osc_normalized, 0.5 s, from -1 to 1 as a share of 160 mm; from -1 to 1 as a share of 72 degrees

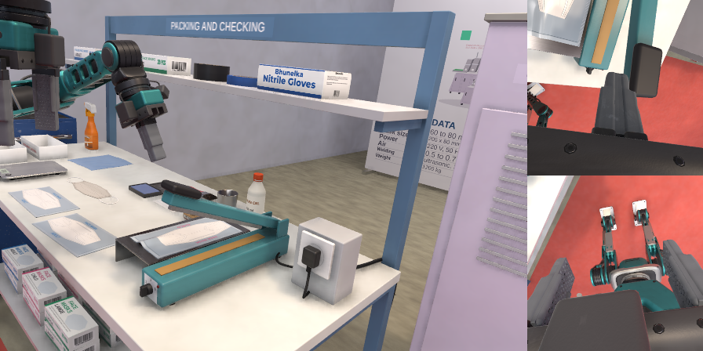R 345 26 378, 0 0 -100, 0 -100 0, 94. L 444 314 285, 40 -19 -90, 72 -54 44, 0. Camera 622 -463 482, 6 96 -27, 99 -3 10

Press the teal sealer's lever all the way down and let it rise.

[0.000, 0.000, 0.000, 0.000, 0.000, 0.000, -1.00, 0.305, -0.263, 0.038, 0.017, 0.018, 0.034, 1.00]
